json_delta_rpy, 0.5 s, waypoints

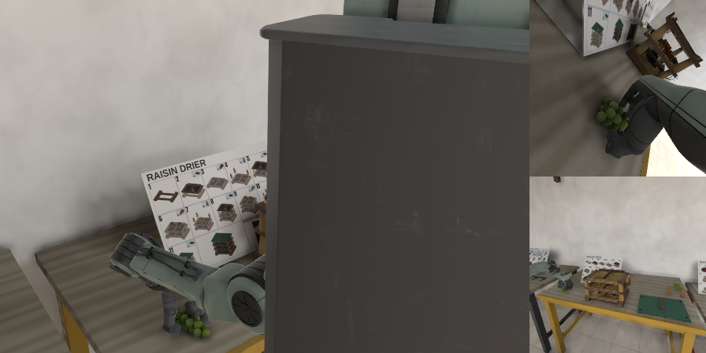R 284 543 12, -6 -15 -99, 98 -20 -3, 36, tips 20 19 136, 20 94 138, 8 52 90, -13 48 79. Base. Camera -414 -35 782, 80 44 -41, 49 -87 1

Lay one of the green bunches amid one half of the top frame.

{"arm": {"position": {"x": -1.1, "y": 0.7, "z": -5.3}, "rotation": {"roll": 0.2, "pitch": 0.0, "yaw": 0.0}, "thumb": {"thumb_x": 0.0, "thumb_y": -0.2, "thumb_z": 0.0}, "index": {"index_x": -0.1, "index_y": 0.5, "index_z": 0.0}, "middle": {"middle_x": 0.0, "middle_y": 0.0, "middle_z": -0.1}, "ring": {"ring_x": 0.0, "ring_y": 0.0, "ring_z": 0.1}}, "base": {"forward": -0.1, "left": 0.0, "turn_left": 0.0}}
